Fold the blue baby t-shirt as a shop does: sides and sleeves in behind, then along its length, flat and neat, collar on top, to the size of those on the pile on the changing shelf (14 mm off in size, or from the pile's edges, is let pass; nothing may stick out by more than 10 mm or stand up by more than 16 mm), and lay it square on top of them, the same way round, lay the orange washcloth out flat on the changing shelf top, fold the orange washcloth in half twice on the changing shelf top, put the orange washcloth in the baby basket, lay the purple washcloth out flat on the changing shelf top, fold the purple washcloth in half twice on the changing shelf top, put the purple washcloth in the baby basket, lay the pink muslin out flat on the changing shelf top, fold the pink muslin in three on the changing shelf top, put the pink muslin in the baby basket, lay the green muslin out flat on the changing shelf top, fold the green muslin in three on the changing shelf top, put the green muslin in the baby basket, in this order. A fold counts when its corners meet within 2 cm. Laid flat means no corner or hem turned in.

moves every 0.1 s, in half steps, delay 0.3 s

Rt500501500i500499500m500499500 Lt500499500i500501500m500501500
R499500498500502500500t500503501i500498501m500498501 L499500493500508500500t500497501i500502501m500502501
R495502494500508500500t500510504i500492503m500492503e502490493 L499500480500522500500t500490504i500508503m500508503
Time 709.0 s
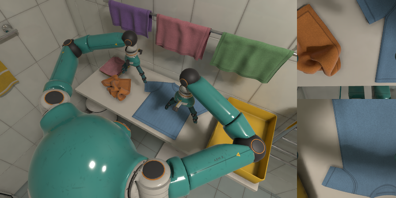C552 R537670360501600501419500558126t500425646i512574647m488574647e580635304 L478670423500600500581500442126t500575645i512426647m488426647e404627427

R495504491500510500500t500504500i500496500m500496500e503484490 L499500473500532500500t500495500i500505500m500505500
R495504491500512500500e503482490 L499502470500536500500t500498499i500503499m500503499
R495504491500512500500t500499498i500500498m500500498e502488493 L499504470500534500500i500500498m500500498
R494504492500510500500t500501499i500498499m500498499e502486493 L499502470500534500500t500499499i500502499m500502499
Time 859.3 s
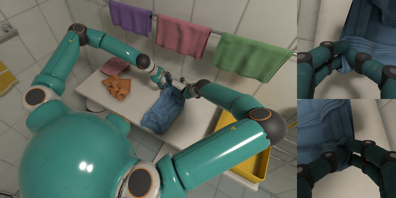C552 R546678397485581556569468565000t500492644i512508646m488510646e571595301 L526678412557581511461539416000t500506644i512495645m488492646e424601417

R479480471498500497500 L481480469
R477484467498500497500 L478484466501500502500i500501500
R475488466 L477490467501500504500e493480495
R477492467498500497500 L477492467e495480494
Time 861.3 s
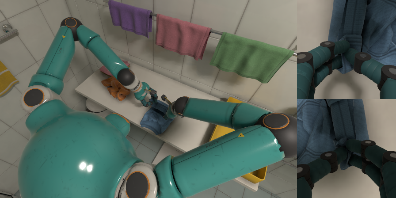C552 R524678367488587548566471569000t500492644i512508646m488510646e570585291 L503678382548587510455534417000t500506644i512496645m488492646e420594416

R485518478497498502500 L484516480497502502500
R485518478495498504500 L483518478495502504500
R485518478494498502500 L485518478495502504500
R487520480494498502500 L487520480495502504500
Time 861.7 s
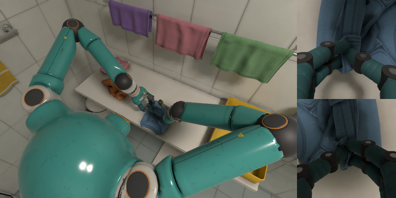C552 R520682361486588545565474571000t500492644i512508645m488510646e571588292 L499682376547588507453531417000t500506644i512496645m488492646e421597416

R485520481495498504500 L485522481495502504500
R486520483495498504500 L485520481495502504500
R491512489 L491512489
R496504495 L498504497
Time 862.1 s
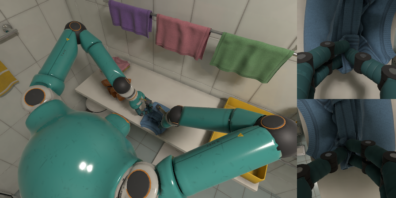C552 R517686357483589542565478573000t500492644i512508645m488510646e571589292 L496686372545589503452527417000t500506644i512496645m488492646e422599417

hold
hold
R502502499494498502500e492484506 L500502500495502504500
R503502500491496505500t500501500i500501500m500499499e486476511 L501502502492504506500t500499500i500499501m500502499
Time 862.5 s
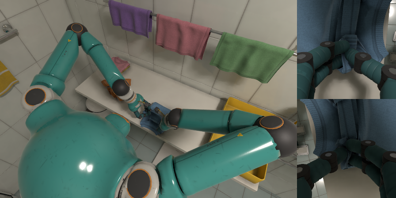C552 R515688355482590540565480574000t500492644i512508645m488510646e572591293 L495688370544590502451526417000t500506644i512496645m488492646e422601417

R501502504491494505500t500496501i500504501m500502500 L502500503492504506500t500506501i500493501m500497500
R500502503488494504500t500493501i500506501m500505500 L501502502491506507500t500507501i500492501m500496500
R501502502488496504500t500489502i500509501m500509501 L502502503491506507500t500512501i500488501m500490500
R502500503490496503500t500494501i500505501m500504501e495494509 L502502503491504507500t500505501i500495501m500495500
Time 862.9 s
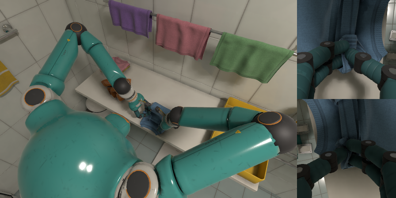C552 R516688355479591535563485576001t500491644i512509646m488510646e570588295 L495688370540592497448520417000t500508644i512494646m488491646e422600417

R504502505492496503500t500492500i500508500m500507500 L504502505492502506500t500509500i500491500m500491500e502492499
R506502508492498503500t500496500i500504500m500503500 L506500508495502504500t500504500i500495500m500496500
R506500511494498502500t500493500i500508500m500508500 L509498511497502502500t500508500i500491500m500492500
R506504511494498502500t500497500i500504500m500504500 L506504511495502504500t500504500i500496500m500496500
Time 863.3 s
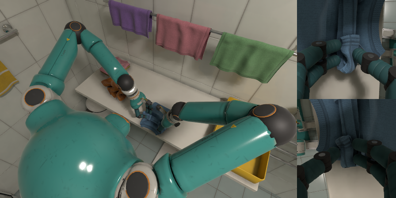C552 R516689356475593528561493579018t500482646i512517647m488517647e568586298 L495689371535593490445511418017t500518646i512484647m488483646e422599417

R507502509494498502500t500493500i500508500m500508500 L505504509495502504500t500507500i500492500m500492500
R505502506494498502500 L506502508497502505500
R502506503496498501500i500504500m500504500 L505506503497502505500t500504500
R501512502497498502500 L501512502497502502500
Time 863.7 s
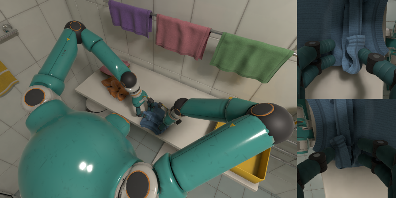C552 R518689358473594523560497580032t500475646i512524647m488524647e568587299 L497689373533594486443508418032t500525645i512476646m488476646e422598416

R498512501497498502500 L498514501496502501500
R497512500497498502500t500501500i500499500m500499500 L498512501497502502500t500499500i500501500m500501500
R498508497497498502500 L499508498497502502500
R498504494 L497504492t500495499i500503499m500503499
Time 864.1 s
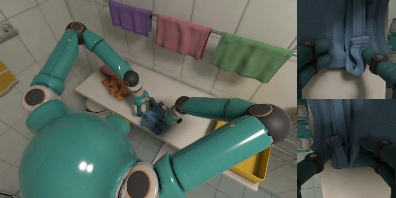C552 R518691358472594520559500581039t500471646i512528647m488528647e569589300 L497691373530594484442504419040t500529645i512472647m488472646e423600417

R493502488497500500500t500505499i500496499m500496499 L493502488498500501500t500491498i500507499m500507499
R489500483497500500500t500508498i500493499m500494499e496490501 L488500484498500501500t500487497i500510498m500510498
R485500481t500511497i500491498m500491498e494490502 L485500481i500509498m500509498
R484500480498498501500i500492498e497492500 L484500480497500500500i500506499m500506499
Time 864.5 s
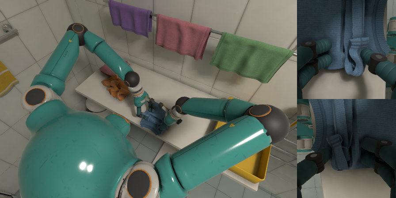C552 R517692357470594518558503581038t500472646i512527647m488527647e569591301 L496692373529594481441502420035t500526645i512474646m488474646e423601417

R487502480t500504499i500496499e497498502 L485502478496502501500t500499500i500502500m500502500
R487502480497500502500t500501500m500498500e499496498 L487502480t500501501i500500501m500500501e503494498
R488500482t500498501i500501501m500500501 L487500480t500503502i500498501m500498501e505492496
R487500480498498501500t500495502i500503501m500503501 L487500480498500501500t500506502i500496501m500497501
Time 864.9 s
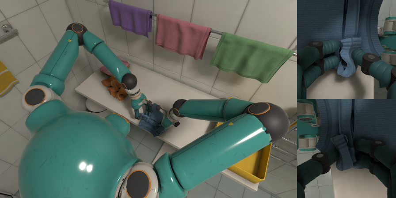C552 R514693353470594516557504582018t500483643i512518645m488518645e568589301 L493693368528594479440500420015t500515643i512483645m488483645e422601417

R487504480t500494502i500504501m500504501 L485504481t500507502i500495501m500495501
R485500481498500501500i500503501m500503501 L486500483498502501500t500505501i500497501m500497501
R486502483t500498501 L486500483498502501500
R488502484498500501500 L489502483497500502500t500499500
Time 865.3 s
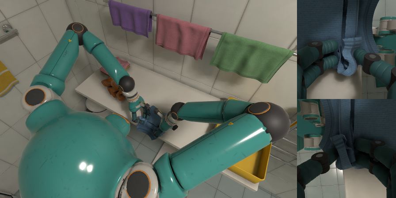C552 R511693348469594515557506582024t500479645i512520646m488520646e568588301 L490693364527594478440499420024t500520645i512480646m488480646e423601417

R491500489498498501500t500504499i500497499m500497499 L492502486t500496499i500502499m500502499
R494500492t500508497i500494498m500494498 L494500492t500500501i500501500m500501500
R498494497t500508497m500494498 L499492498502500499500t500501500
R502484503502502499500t500504499m500497499 L502484503503500498500m500499501
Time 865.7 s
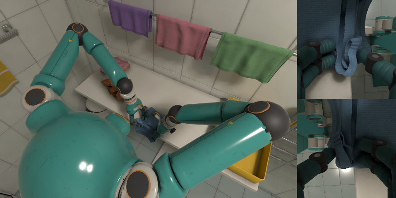C552 R508693345468594514557508582026t500478645i512521646m488521646e568588301 L487693360526594477440497420026t500521645i512479646m488479646e423601417

R506470508505502496500t500500501i500500501m500500501 L506470508505498496500t500501500
R510460513505502496500t500498501 L510458513505498496500t500501500i500499500m500499500
R512450518505502496500t500497501i500502501m500502501e495470471 L514450517506498498500e487460490
R515450519503502498500t500495502i500503501m500503501e495472471 L513450520504498499500e487462490
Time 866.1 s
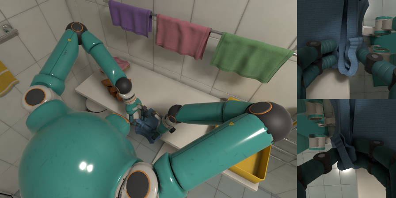C552 R508690346469594515557506582015t500484643i512517645m488517645e568586299 L488690361527594479440499420027t500522645i512479646m488478647e422599417

R510466513t500494502i500504501m500504501e498484481 L510466513e489476493
Ri500504501e501498494 L504490505500500500500
R500498503502500499500
hold
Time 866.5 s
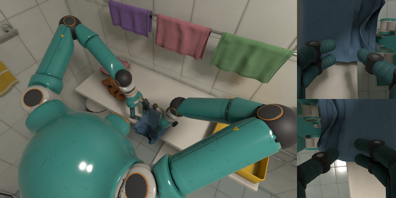C552 R511680349471594518558503581023t500479645i512520646m488520646e567581293 L490680364529594482441502419028t500523645i512478646m488478647e419592415

Rm500501500
hold
hold
hold
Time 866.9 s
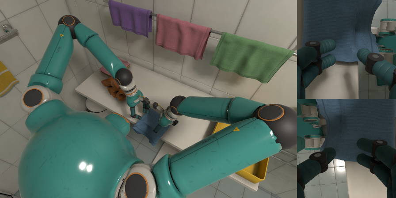C552 R511680349471594519558502581027t500477646i512522647m488521647e567581293 L490680364529594482441502419028t500523645i512478646m488478647e419592415

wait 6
R519500523489498506500 L516502526492504506500
R533500545480494511500t500501500i500499500m500499500 L533502551483510511500
R537502553477492516500 L538502557477512513500t500496499i500503499m500503499
R532500546477492516500 L533502548477512513500t500500501i500499500m500501500
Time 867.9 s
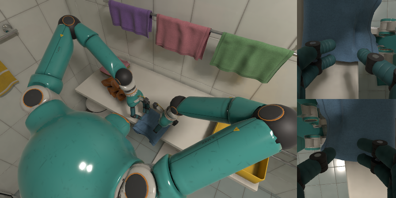C552 R511680349471594519558502581028t500477646i512522647m488522647e567581293 L490680364529594482441503419028t500523645i512478646m488478647e419592415

R524502537478492515500 L527504537479510512500t500497500i500502500m500502500
R519508531480492513500 L523508533480510511500t500501501i500500501m500500501
R520516528480494513500 L519516531482510512500t500501500
R518522526479494512500 L518524526482510512500
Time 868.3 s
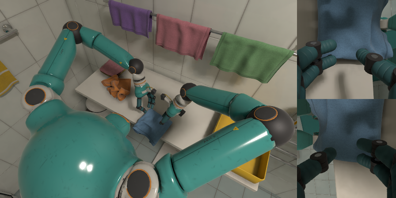C552 R519680359461592500553523582026t500478646i512521647m488521647e569592301 L498680375517592464435483426026t500522645i512479646m488479646e421603418

R515526522479492512500 L515530522480510511500
R510528515482492512500 L511530517482510509500
R505518509 L505518509489506506500
L503506500
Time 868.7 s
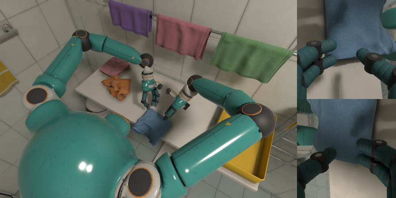C552 R523683364453587486546538580026t500478646i512521647m488521647e568599309 L501683380507587452432469433026t500522646i512479647m488479647e426611418

R499500498499500498500
hold
hold
R507512502506502498500e503494495 L503512500506498498500
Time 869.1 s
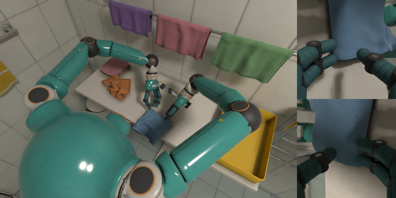C552 R524687366449583477541547578026t500478646i512521647m488521647e567606314 L503687382501583444431460440026t500522646i512479647m488479647e430617417

R511522501511504494500 L506520498509496495500
R510524500512506493500 L505522496511496494500e497492502
R508520501511506494500 L505518496512496493500e496488501
R504518499 L503516498e497496500
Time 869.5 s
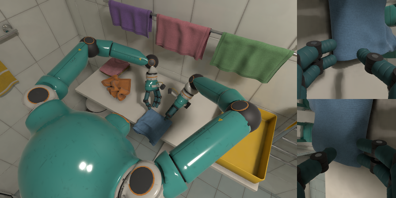C552 R525689366450584479543545579026t500478646i512521647m488521647e567605314 L503689382502584446431462438026t500522646i512479647m488479647e430618417

R502516499502500499500 L502514499e499504498
R502514499502500499500 L499514498e500506500
R502510499 L499512498
R500508497 L500510497
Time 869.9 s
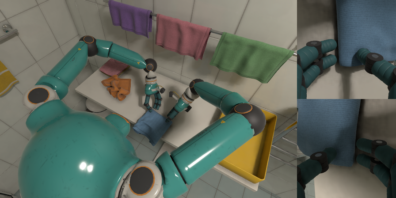C552 R526692366453587485546539580026t500478646i512521647m488521647e568606312 L504692382507587452431469434026t500522646i512479647m488479647e430616417

R499504498 L500506497
R499504498
hold
Lm500499500
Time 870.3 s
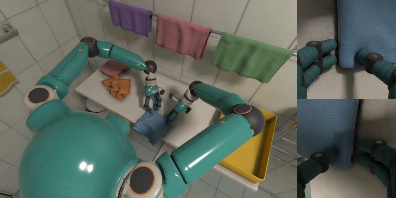C552 R526695366453587486547538580026t500478646i512521647m488521647e569607312 L504695381506587452431469434026t500522646i512479647m488479647e430618417

hold
Rt500501500i500499500m500499500 Lt500499500i500501500m500501500
Rt500504499i500497499m500497499 Lt500496499i500504499m500504499
R500502500t500503500i500497500m500497500 Lt500492497i500506498m500506498
Rt500505499i500496499m500497499 L500502500t500488496i500510497m500510497
Rt500501500i500499500m500499500 Lt500486495i500511497m500511497
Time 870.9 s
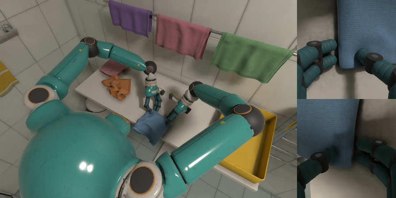C552 R526695366453587486547538580025t500479646i512521647m488521647e569607312 L504695381507587452431469434025t500522646i512480647m488480647e430618417

Lt500490497
Rt500501501i500498501m500498501 Lt500495499
R499500498t500505498i500497499m500497499 L499500498t500499501i500502500m500502500
R499502498t500512495i500491497m500492497 L499502498t500501501i500500501m500501501
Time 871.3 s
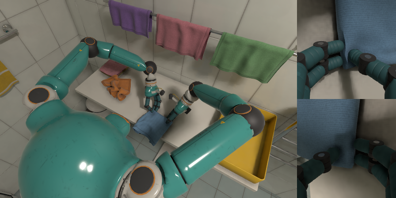C552 R526696366453587486547538580018t500482645i512517646m488518646e569607312 L504695381506587452431469434001t500508641i512491644m488490644e430618417

Rt500514494i500490496m500490496 Lt500502501i500499501m500500501
Rt500508497i500494498m500494498 Lt500502502i500499501m500500501
Rt500504499i500496499m500495499 Lt500502502i500499501
Rt500504499 Lt500502501i500498501m500499500
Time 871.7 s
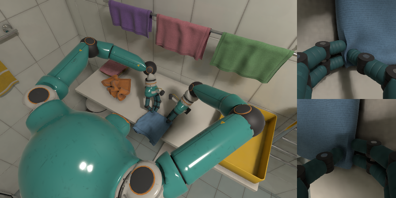C552 R526696366453587486547538580003t500492642i512511644m488512644e569607312 L504696381507587452431469434002t500510643i512490645m488490645e430618417

Rt500506498i500495498m500494498 Lt500502501m500498501
Rt500508497i500493498m500492498 Lt500502501i500498501
Rt500509496m500492497
Rt500509496i500493498m500491497 Lt500496498i500503499m500504498
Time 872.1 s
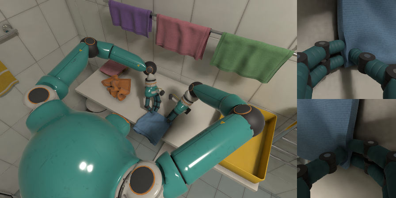C552 R526696366453587486547538580002t500492642i512510644m488512645e569607312 L504696381507587452431469434006t500512645i512489646m488489646e430618417

Rt500510496i500492497 Lt500490496i500508497m500508497
Lt500488495i500509496m500509496
Rm500490496 Lt500490496i500508497m500508497
R500502500i500492497 Lt500489495i500508497m500509497
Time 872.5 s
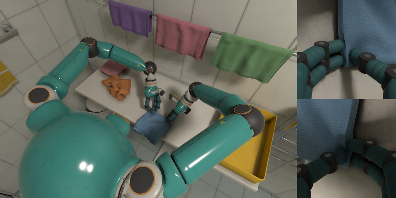C552 R526696366453587486547538580001t500492643i512509645m488511645e569607312 L504696381506587452431469434002t500510644i512491645m488491645e430618417

Rt500510495 L501502502i500508497
Li500508497m500510496
Lt500489495i500508497
hold
hold
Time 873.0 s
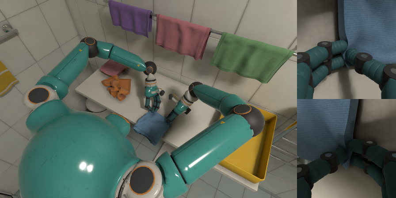C552 R526696366453587486547538580001t500492643i512509645m488511645e569607312 L504696381506587452431469434000t500507643i512493645m488492645e430618417

Li500508497m500510496
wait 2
R504484505502500499500 L502484503502498499500i500509496
R506470508503500498500 L502470506503496498500
R505462509506500498500 L503462508503496498500
R503464508506500498500 L504464505504496499500
R505464506506500498500 L504464505506496498500
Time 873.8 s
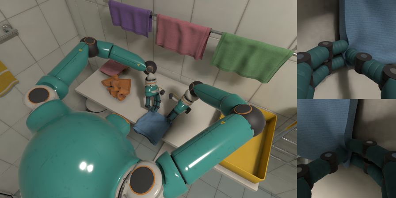C552 R527693367454588487547537580001t500492643i512509645m488511645e569605311 L504693382508588453432470433000t500507643i512494645m488492646e429616418

R502466503508502497500e499468486 L501466504508496497500
R502466503509502495500 L500466503508494494500
R501464504509502493500 L500464503508494494500
R500466503509502493500 L500464503509496495500e489462496
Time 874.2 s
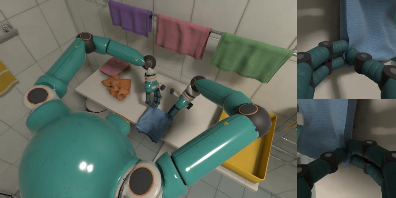C552 R527685368456589491548532582000t500492643i512509645m488511645e569600308 L505685383511589457434474430000t500507643i512494645m488492646e427611418

R501464504511504494500 L501464502509496495500
R502466503509504495500 L500466500509494495500
R501466502509502495500 L498466501509494495500
R500464503511502494500 L498462501509496495500
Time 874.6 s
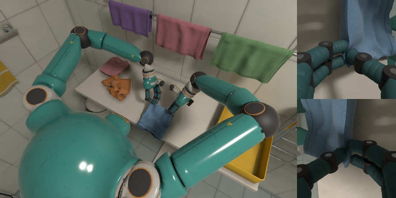C552 R528678369460592499551523583000t500493643i512508645m488511645e569594304 L505677383516592463435482426000t500507643i512494645m488492646e424603417

R498462501511502494500 L497462500509494495500
R497462502511502494500 L497462500508494494500m500511495
R497462502509502493500 L496462501508494494500
R497462502508502494500e492472483 L496462501509494495500
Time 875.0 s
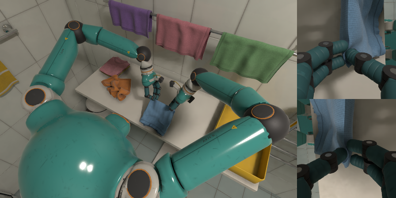C552 R528671370463593506553516583000t500493643i512508645m488511645e569590301 L505671384521593470438489423000t500507643i512494645m488492646e422598416

R498462504509502495500e490472485 L496462501509494495500
R498462504511502494500 L496462501509494495500
R497466502511502494500 L496464501509494495500
R497464505511502494500i500492497 L495462504509494495500e483466488
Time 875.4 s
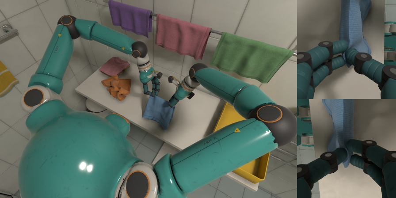C552 R527662370468594514555506583000t500493643i512508645m488511645e567583296 L504662384526594478441497419000t500507643i512494645m488492646e417590414

R497464505512502493500 L495462504508494494500
R498464507511502491500 L495464504509494493500
R498464507511502491500 L497464505511492494500
R499466508512502493500t500511495 L498466507511492494500
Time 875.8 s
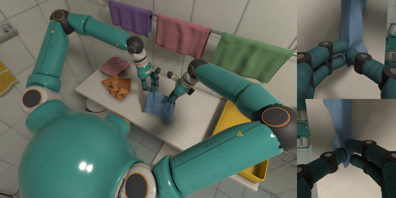C552 R527655371472594521556498583000t500493643i512508645m488511645e566580293 L503655385530594484445504417000t500507643i512494645m488492646e415585413

R499466508512502493500m500490496 L499466508511494494500
R499466508512504493500 L499466508511494494500
R499470508511504494500 L499468508509494493500
R499482506506502495500e492488496 L499482506506496495500
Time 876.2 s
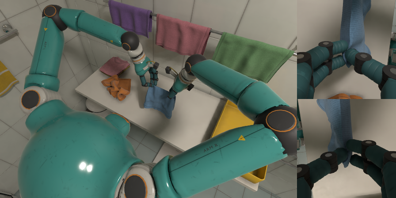C552 R526646374479593531557486581000t500493643i512508645m488511645e565575288 L503646387536593495450514414000t500507643i512494645m488492646e410579410

R500494503e494492499
Re497496500 L500500500
hold
hold
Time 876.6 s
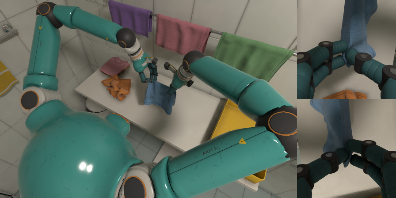C552 R526642375483592536558480579000t500493643i512508645m488511645e563573287 L503642388540592500453520414000t500507643i512494645m488492646e408577409

hold
hold
hold
hold
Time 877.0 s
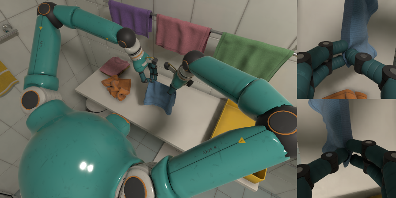C552 R526642375483592536558480579000t500493643i512508645m488511645e563572287 L503642388540592500453520414000t500507643i512494645m488492646e408577409

hold
hold
hold
hold
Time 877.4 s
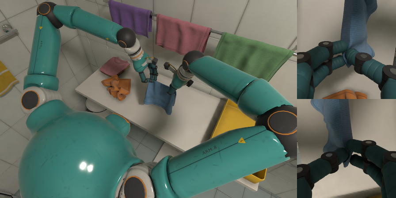C552 R526642375483592536558480579000t500493643i512508645m488511645e563572287 L503642388540592500453520414000t500507643i512494645m488492646e408577409

hold
hold
hold
hold
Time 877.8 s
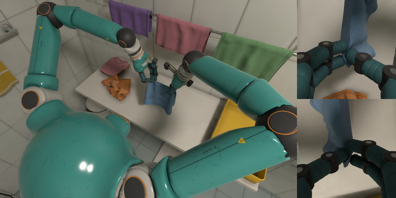C552 R526642375483592536558480579000t500493643i512508645m488511645e563572287 L503642388540592500453520414000t500507643i512494645m488492646e408577409

hold
hold
hold
R502486506511496494500 L501486507512502496500e493484491
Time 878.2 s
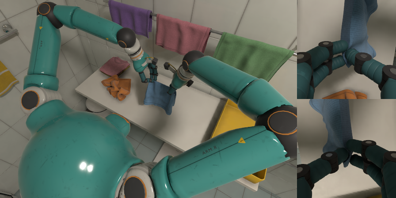C552 R526642375483592536558480579000t500493643i512508645m488511645e563572287 L503642388540592500453520414000t500507643i512494645m488492646e408577409

R504474515524490488500 L503472513524506488500e489474483
R504466515530488486500 L503466513530508486500
R504474512527490486500m500490496 L500474513527508489500
R502480509518494491500 L502480509517506492500
R501494504 L501492504
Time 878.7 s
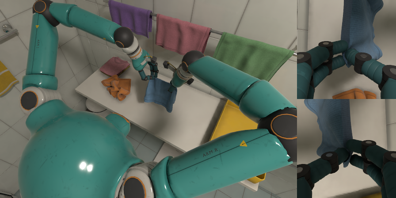C552 R527638377486588545553468579000t500494643i512508645m488511645e563571285 L503638390545589509452532418000t500507643i512494645m488492646e407574407

hold
Rm500490496
hold
B500501500
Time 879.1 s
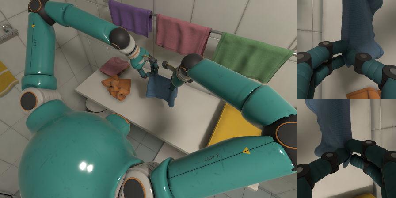C552 R527635379489584554548457577000t500494643i512508645m488511645e563571281 L504635392549586516451542424000t500506643i512494645m488492646e405572406

B499504500
B498508500
B497513500
B496518500
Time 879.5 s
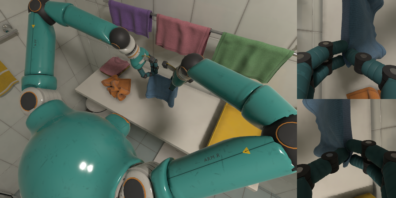C552 R527635379489584554548457577000t500494643i512508645m488511645e563571281 L503635392549586516451542424000t500506643i512494645m488492646e404572406

B494523500
B493527500
B493530500
B493532500
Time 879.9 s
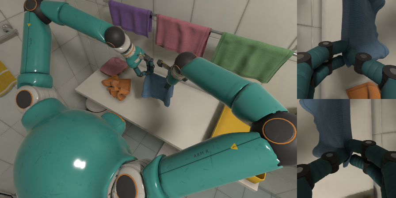C552 R521635381489584554548457577000t500494643i512508645m488511645e558571283 L498635394549586516451542424000t500506643i512494645m488492646e400572408

B492534500
B491536500
B491537500
B491538500
